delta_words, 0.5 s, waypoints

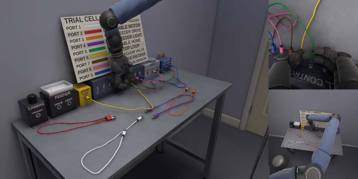R -52 461 1077, 17 97 18, -63 25 -73, 2, tips 0 -13 159, 15 10 161, -15 12 161. Camera 505, 0 41 91, 100 0 0

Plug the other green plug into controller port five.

R left 11 up 2 away 10 close 2t500518488i500485491m500484491
